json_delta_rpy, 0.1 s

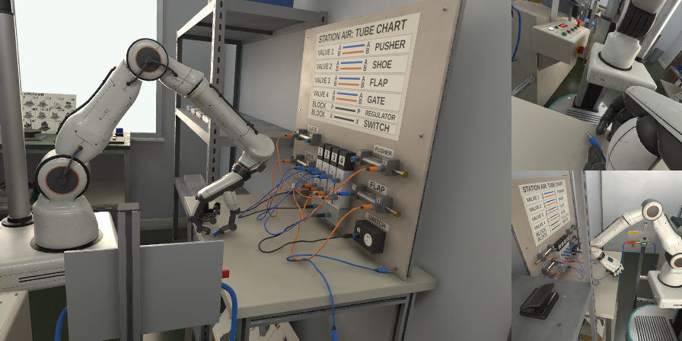R 446 -81 863, -6 -24 -97, -96 28 -1, 9, tips 25 45 155, 25 89 156, 9 61 105, -14 57 93, -30 56 84. Base. Camera 74 -988 1311, 46 85 -24, 88 -46 8

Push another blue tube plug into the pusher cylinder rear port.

{"arm": {"position": {"x": 0.0, "y": -0.4, "z": 0.7}}}
